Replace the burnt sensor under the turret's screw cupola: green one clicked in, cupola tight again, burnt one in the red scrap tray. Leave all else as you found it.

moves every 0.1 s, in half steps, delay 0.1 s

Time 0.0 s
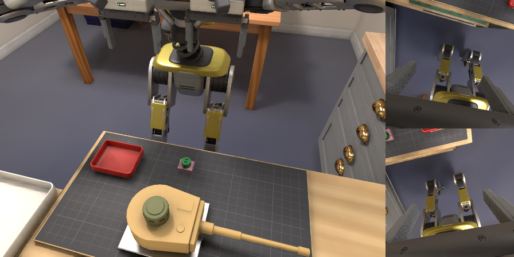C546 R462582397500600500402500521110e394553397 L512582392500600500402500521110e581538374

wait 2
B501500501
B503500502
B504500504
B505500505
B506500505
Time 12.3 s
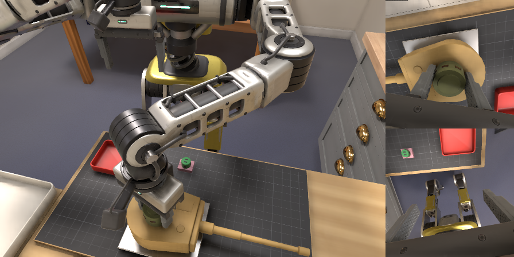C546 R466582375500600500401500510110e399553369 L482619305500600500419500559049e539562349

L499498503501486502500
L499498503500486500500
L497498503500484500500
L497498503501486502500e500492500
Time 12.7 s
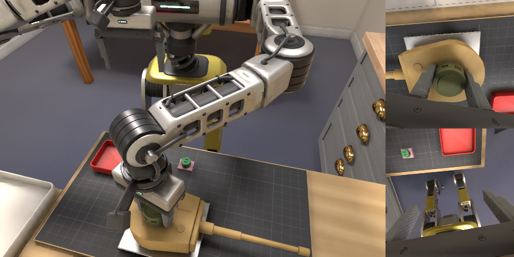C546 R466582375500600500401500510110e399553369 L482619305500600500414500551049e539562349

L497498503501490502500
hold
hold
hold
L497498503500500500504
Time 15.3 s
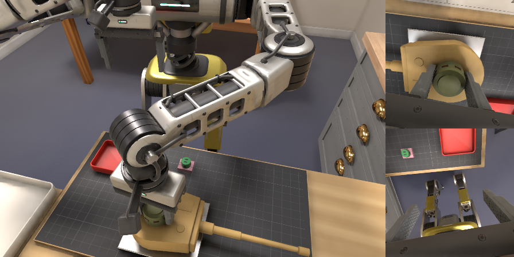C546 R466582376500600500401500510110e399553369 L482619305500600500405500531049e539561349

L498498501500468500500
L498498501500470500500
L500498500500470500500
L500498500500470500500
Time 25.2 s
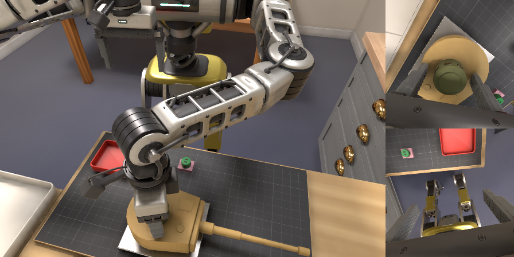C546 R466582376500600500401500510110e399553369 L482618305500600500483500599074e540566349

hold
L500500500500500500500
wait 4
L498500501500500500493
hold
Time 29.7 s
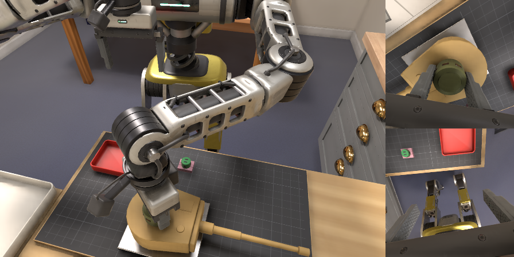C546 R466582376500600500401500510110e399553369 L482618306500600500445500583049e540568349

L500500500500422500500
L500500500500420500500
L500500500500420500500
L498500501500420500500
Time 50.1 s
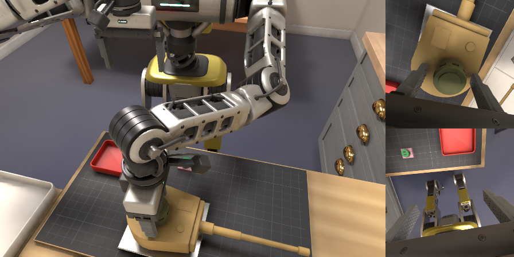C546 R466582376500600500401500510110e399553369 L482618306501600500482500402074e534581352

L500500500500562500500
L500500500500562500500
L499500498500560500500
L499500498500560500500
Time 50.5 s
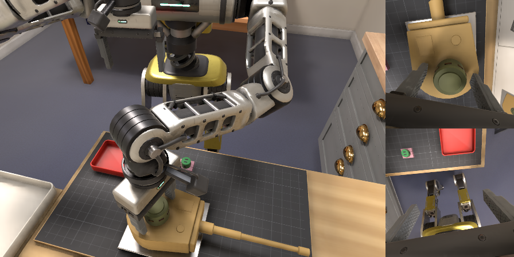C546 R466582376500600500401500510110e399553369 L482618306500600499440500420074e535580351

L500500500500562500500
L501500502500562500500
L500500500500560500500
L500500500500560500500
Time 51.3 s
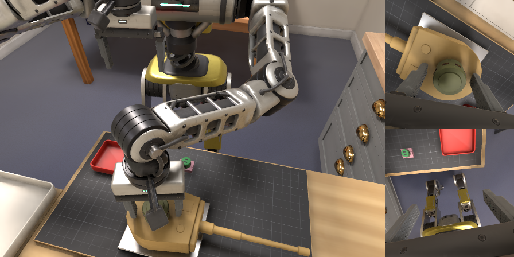C546 R466582376500600500401500510110e399553369 L482618306499600499400499501074e537578351

L500498500500560500500
L500500500500562500500
L500500500500562500500
L500500500500560500500
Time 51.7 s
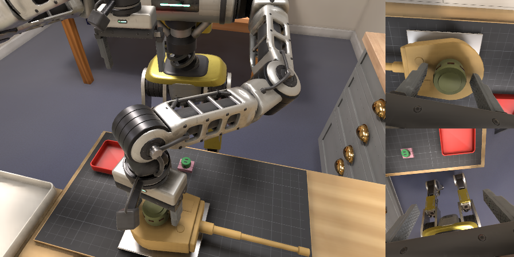C546 R466582376500600500401500510110e399553369 L482618306499600499408499540074e537577350

L500500500500560500500
L500500500500562500500
L500500500499562498500
L500500500499562498500
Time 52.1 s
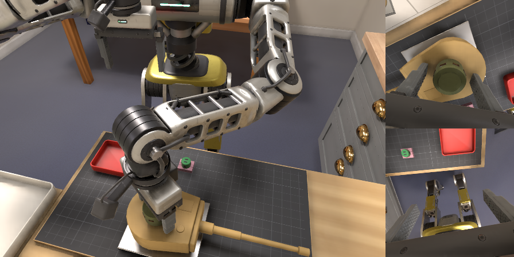C546 R466582376500600500401500510110e399553369 L482618306499600500441499581074e538576350

L500500500500562500500
L500500500500560500500
L500500500500548500500
L500500500500526500500
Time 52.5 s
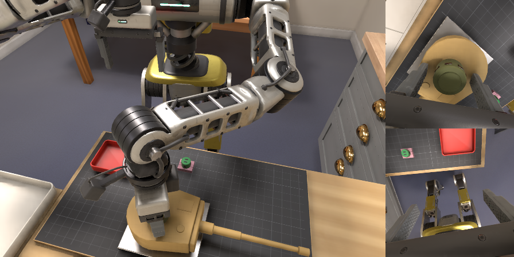C546 R466582376500600500401500510110e399553369 L482618306499600500483500599074e538575350

hold
hold
hold
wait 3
L500500500500500500493
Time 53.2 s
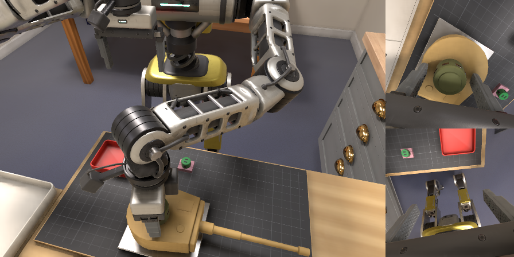C546 R466582376500600500401500510110e399553369 L482618306499600500494500600074e538575350

hold
L500500500500500500493
hold
L500500500500500500493
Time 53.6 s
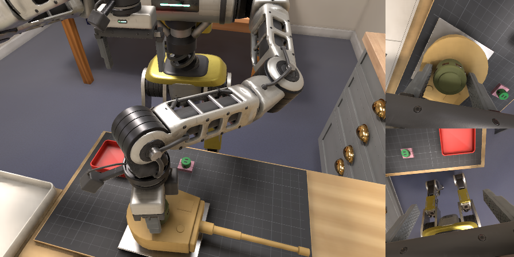C546 R466582376500600500401500510110e399553369 L482618306499600500494500600060e538575350

hold
L500500500500500500493
hold
L500500500500500500493
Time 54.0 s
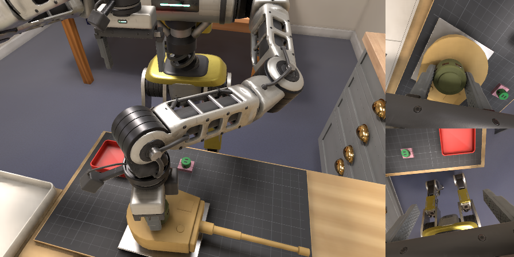C546 R466582376500600500401500510110e399553369 L482618306499600500494500600049e538575350

hold
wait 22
L500500500500484500500
L500500500500454500500
L500500500500430500500
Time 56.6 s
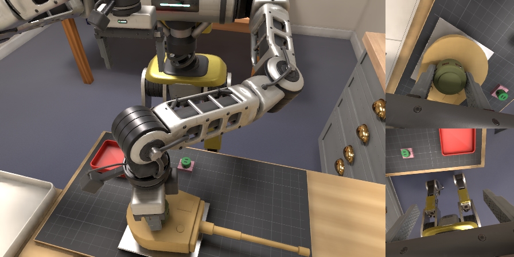C546 R466582376500600500401500510110e399553369 L482618306499600500493500600049e538575350

L500500500500422500500
L500500500500420500500
L500500500500420500500
L500500500500420500500
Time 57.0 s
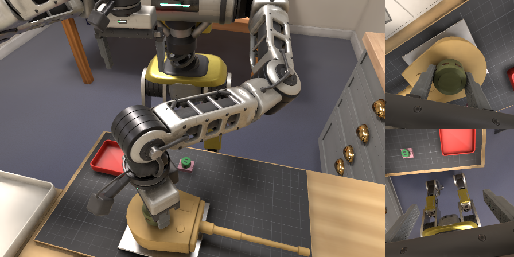C546 R466582376500600500401500510110e399553369 L482618306499600500439500579049e537577350

L500500500500422500500
L500500500500422500500
L500500500500420500500
L500500500500420500500
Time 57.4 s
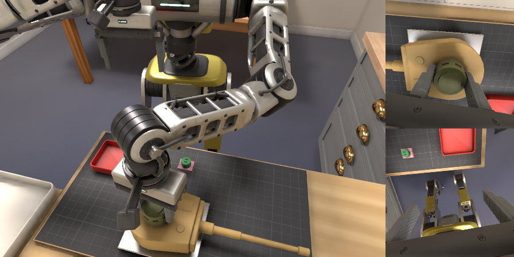C546 R466582376500600500401500510110e399553369 L482618306500600499408500538049e536579351

L500500500500420500500
L500500500500420500500
L500500500500422500500
L500500500500422500500
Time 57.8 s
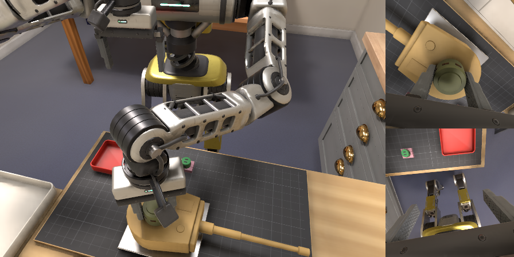C546 R466582376500600500401500510110e399553369 L482618306500600499404500472049e534581352

L500500500500420500500
L500498500500420500500
L500498500500422500500
L500498500500422500500
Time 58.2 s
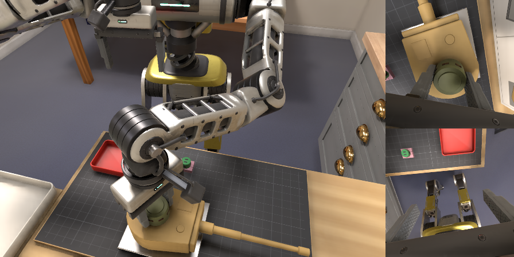C546 R466582376500600500401500510110e399553369 L482617306501600499437500423049e532584353

L500498500500420500500
L500498500500420500500
L500500500500436500500
L500500500500468500500
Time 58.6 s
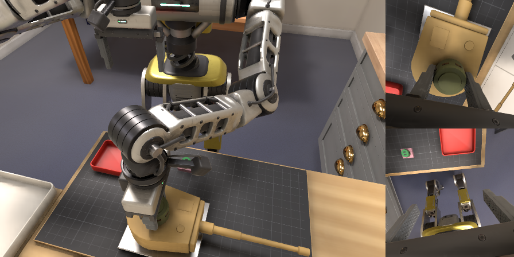C546 R466582376500600500401500510110e399553369 L482617306501600500484500401049e530586354

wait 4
L500498500
hold
L501496502
L500500500
hold
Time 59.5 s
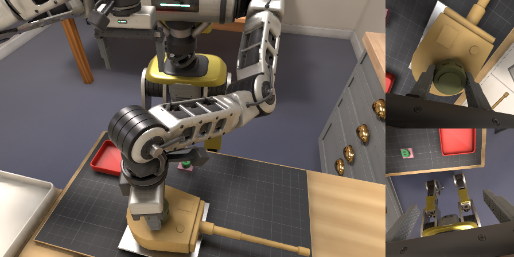C546 R466582375500600500401500510110e399553369 L482617306501600500505500400049e529586354

hold
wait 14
L500500500500500500525
hold
hold
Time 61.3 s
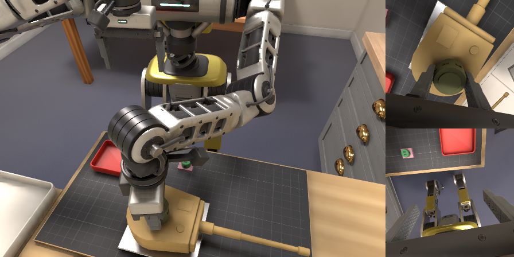C546 R466582376500600500401500510110e399553369 L482617306501600500505500400060e529586354

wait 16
L498500501
hold
hold
hold
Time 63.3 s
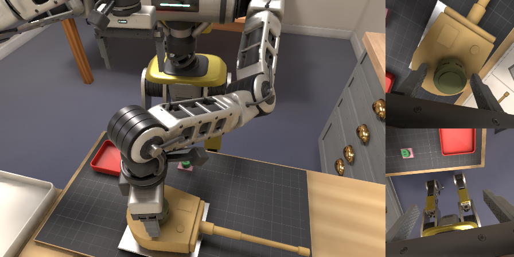C546 R466582376500600500401500510110e399553369 L482617306501600500505500400074e529586354

L500498500500514500500
L502498499500538500500
L502500499500556500500
L501500497500562500500
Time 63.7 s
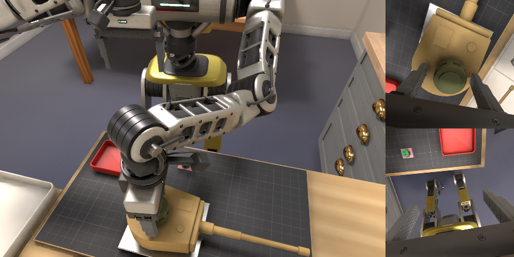C546 R466582376500600500401500510110e399553369 L482617306501600500487500401074e529586354

L499500498500562500500
L500500500500560500500
L500500500500560500500
L502500499500562500500
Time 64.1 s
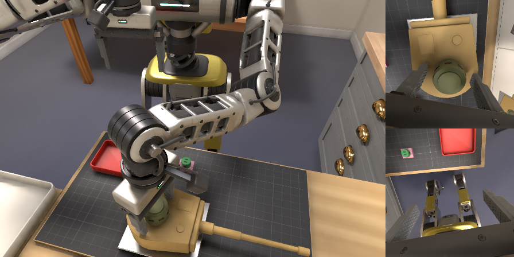C546 R466582376500600500401500510110e399553369 L482617305501600499443500418074e531585353

L500500500500562500500
L500500500500560500500
L500500500500560500500
L502500499500562500500
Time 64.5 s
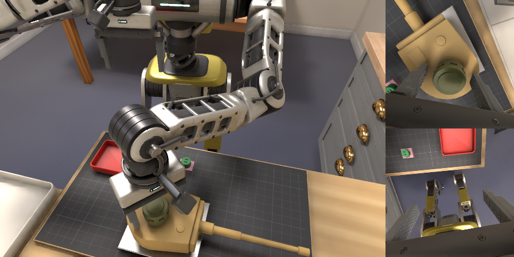C546 R466582376500600500401500510110e399553369 L482617305500600499412500452074e532583353

L500500500500562500500
L500500500500562500500
L500500500500560500500
L500500500500560500500
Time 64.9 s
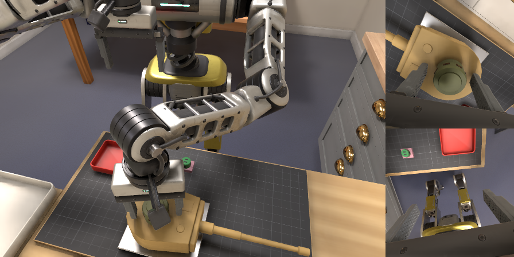C546 R466582376500600500401500510110e399553369 L482617305500600499400500497074e534582352

L498500501500562500500
L498500501502562499500
L500500500502560499500
L500500500500560500500
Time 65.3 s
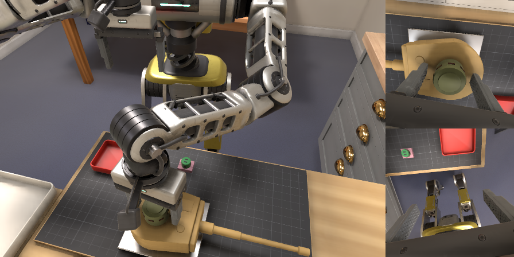C546 R466582376500600500401500510110e399553369 L482617305500600499407500536074e535581352

L500500500498562501500
L500498500500562500500
L500500500500560500500
L500500500500560500500
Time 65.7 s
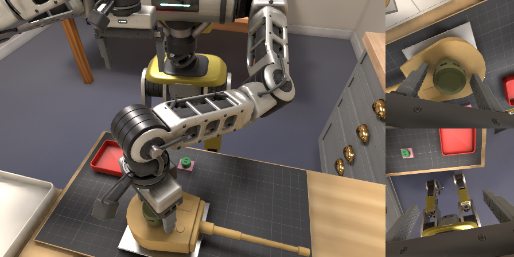C546 R466582376500600500401500510110e399553369 L482617306499600499433500574074e536580351

L500500500500562500500
L502500499500562500500
L502500499500562500500
L500500500500548500500
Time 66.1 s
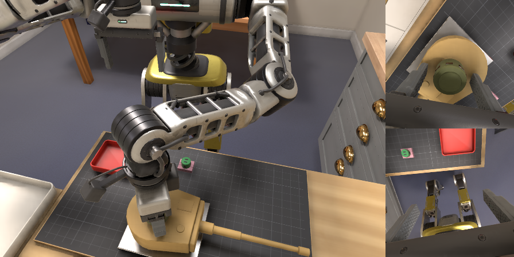C546 R466582376500600500401500510110e399553369 L482617306499600500473500596074e536578351

L500500500500522500500
hold
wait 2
L498500501
hold
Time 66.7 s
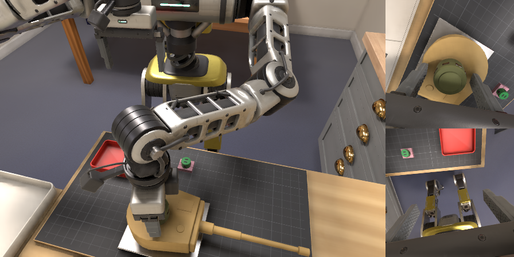C546 R466582376500600500401500510110e399553369 L482617305499600500495500600074e537578351

hold
hold
L500500500500500500493
hold
L500500500500500500493
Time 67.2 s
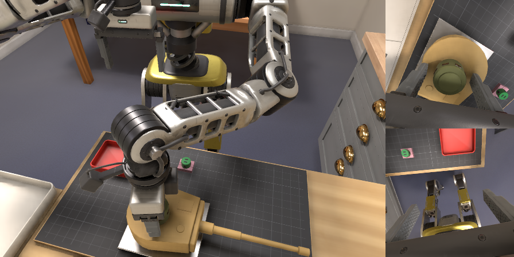C546 R466582376500600500401500510110e399553369 L482617306499600500495500600074e536578351

hold
L500500500500500500493
hold
L500500500500500500493
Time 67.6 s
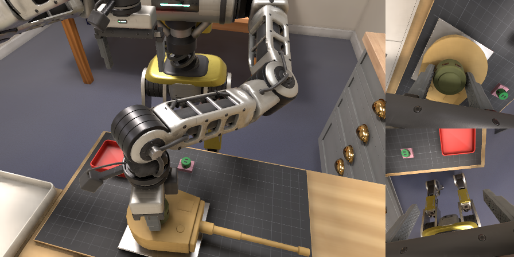C546 R466582376500600500401500510110e399553369 L482617306499600500495500600052e536578351

hold
L500500500500500500493
hold
hold
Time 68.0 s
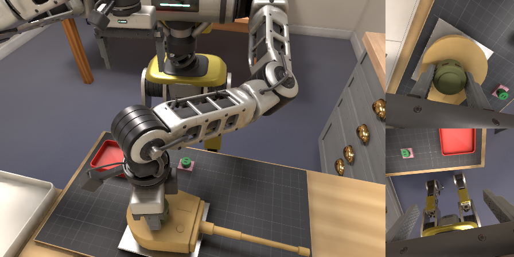C546 R466582376500600500401500510110e399553369 L482617306499600500495500600049e536578351

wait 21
L500500500500484500500
L500500500500454500500
L500500500500434500500
L500500500500428500500
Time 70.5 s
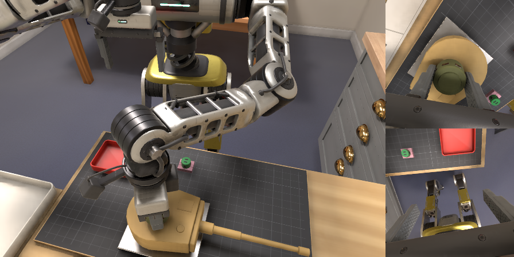C546 R466582376500600500401500510110e399553369 L482617306499600500479500598049e536578351

L500500500500428500500
L500500500500426500500
L500500500500426500500
L500500500500428500500
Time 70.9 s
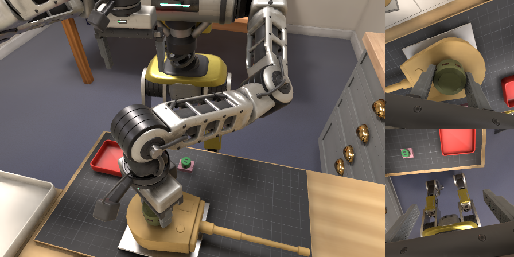C546 R466582376500600500401500510110e399553369 L482617305499600499426500567049e535580351

L500500500500428500500
L500500500500426500500
L500500500500426500500
L500500500500428500500
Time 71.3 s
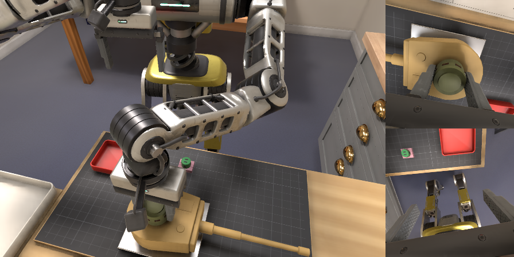C546 R466582376500600500401500510110e399553369 L482617305500600499402500519049e534583352

L500498500500428500500
L500498500500428500500
L500498500500426500500
L500498500500426500500
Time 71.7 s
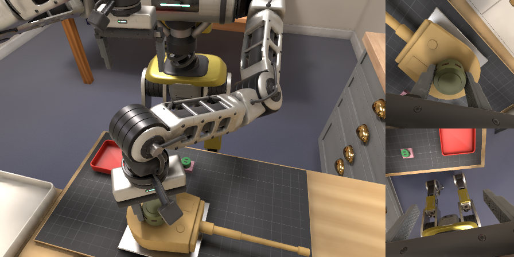C546 R466582376500600500401500510110e399553369 L482617305500600499406500465049e532585353

L500498500500428500500
L500498500500428500500
L500498500500444500500
L500498500500472500500
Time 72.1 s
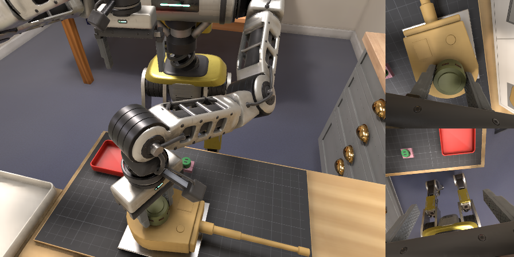C546 R466582376500600500401500510110e399553369 L482617305501600499433500425049e529586354

hold
hold
L500500500
hold
hold
L500498500
hold
L500496500
L500500500
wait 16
L500500500500500500525
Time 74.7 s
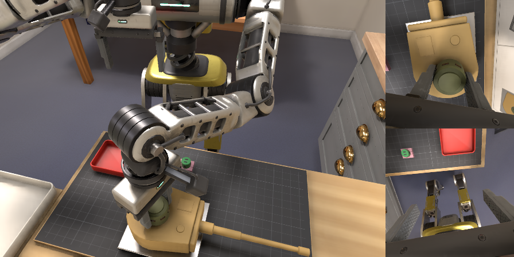C546 R466582376500600500401500510110e399553369 L482617305501600499443500418049e529587355

hold
hold
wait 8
L500500500500500500494
hold
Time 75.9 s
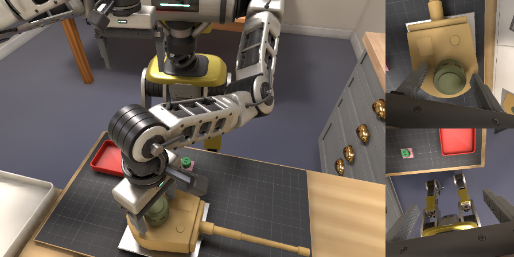C546 R466582376500600500401500510110e399553369 L482617305501600499443500418074e529587355

hold
L500500500500500500494
hold
L500500500500500500494
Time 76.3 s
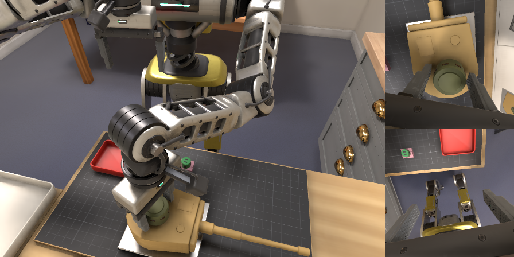C546 R466582376500600500401500510110e399553369 L482617305501600499443500418062e529587355

hold
L500500500500500500494
hold
L500500500500500500494
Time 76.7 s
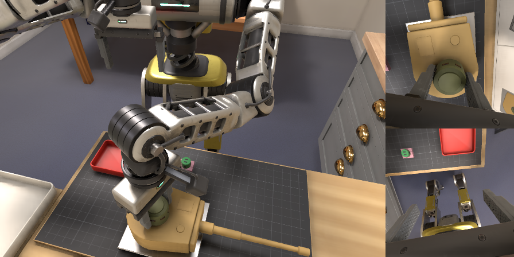C546 R466582376500600500401500510110e399553369 L482617305501600499443500418050e529587355

hold
hold
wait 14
L500500500500496500500
L500500500500486500500
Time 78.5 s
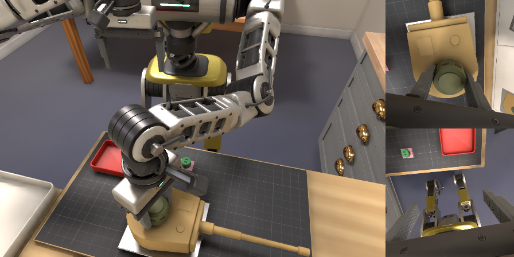C546 R466582376500600500401500510110e399553369 L482617305501600499443500418049e529587355

L500500500500474500500
L500500500500470500500
L500500500500470500500
L500500500500468500500
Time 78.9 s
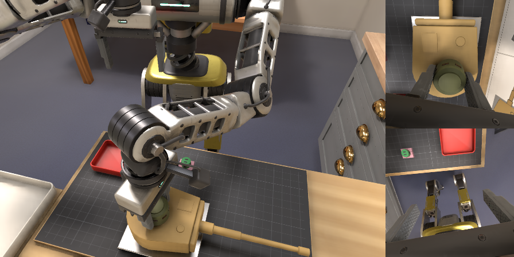C546 R466582376500600500401500510110e399553369 L482617305501600500457500410049e528587355

L500500500500468500500
L500500500500470500500
L500500500498470501500
L500500500498470501500
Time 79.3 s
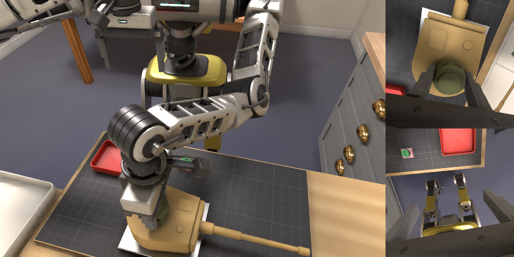C546 R466582376500600500401500510110e399553369 L482617306501600500479500402049e527588356

L500500500500470500500
L500500500498470501500
L500500500498470501500
L500500500500468500500
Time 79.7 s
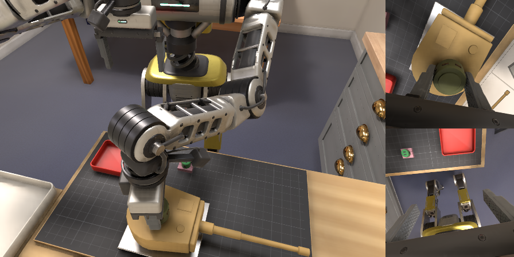C546 R466582376500600500401500510110e399553369 L482617306501600500505500400049e526589356

L500500500498468501500
L500500500498472501500
hold
L500500500500496500500
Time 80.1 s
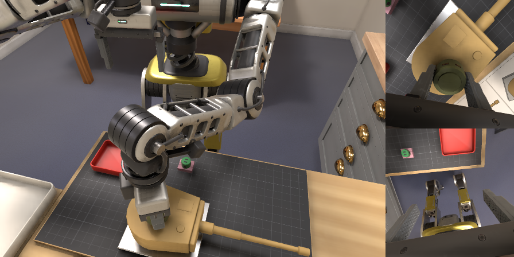C546 R466582376500600500401500510110e399553369 L482617306501600500526500403049e524590357

hold
hold
L500500500500500500525
hold
hold
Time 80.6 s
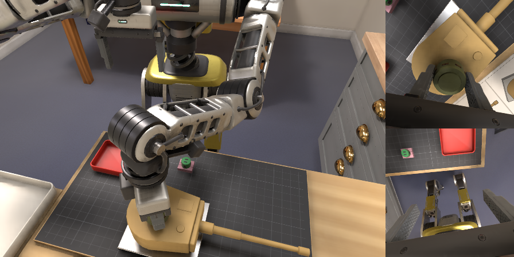C546 R466582376500600500401500510110e399553369 L482617306501600500526500404066e524590357

hold
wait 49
Le518490490
Le530480483
Le530476483
